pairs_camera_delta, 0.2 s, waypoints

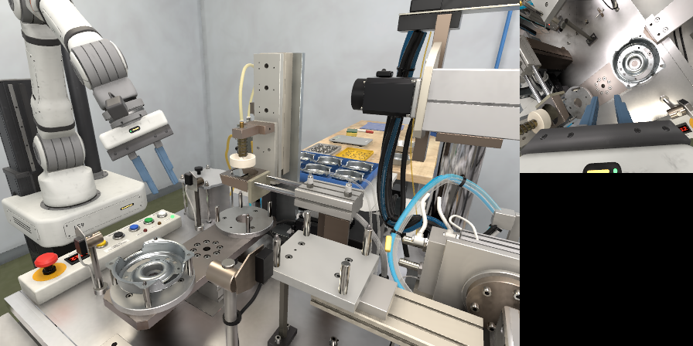R -180 18 562, 39 88 26, -84 45 -29, 28. Camera 1316, 0 -94 -34

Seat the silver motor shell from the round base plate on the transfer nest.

position x=+20 y=+48 z=-15 rotation rx=-18.3 ry=-13.1 rz=-2.1 grip=-3
